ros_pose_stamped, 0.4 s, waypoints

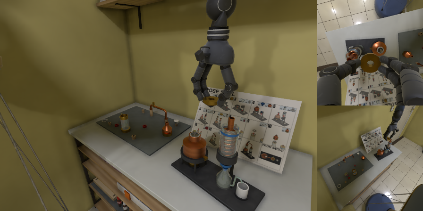R 604 -533 340, 1 3 -100, 28 96 3, 48, tips 0 -36 177, 15 35 178, -15 34 178. Base. Camera 102 -747 535, 68 62 -38, 65 -75 -5
pose: {position: {x: 0.6042, y: -0.5331, z: 0.3397}, orientation: {x: 0.143, y: 0.990, z: 0.013, w: 0.003}}
gripper: {position: 0.0480}
thumb: {thumb_x: 0.0000, thumb_y: -0.0363, thumb_z: 0.1765}
index: {index_x: 0.0152, index_y: 0.0346, index_z: 0.1778}
middle: {middle_x: -0.0152, middle_y: 0.0337, middle_z: 0.1777}
base: {forward: 0.0000, left: 0.0000, turn_left: 0.000}

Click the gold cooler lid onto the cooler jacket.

pose: {position: {x: 0.5947, y: -0.5945, z: 0.3364}, orientation: {x: 0.143, y: 0.990, z: 0.010, w: 0.003}}
gripper: {position: 0.0332}
thumb: {thumb_x: 0.0000, thumb_y: -0.0219, thumb_z: 0.1729}
index: {index_x: 0.0152, index_y: 0.0230, index_z: 0.1750}
middle: {middle_x: -0.0152, middle_y: 0.0230, middle_z: 0.1750}
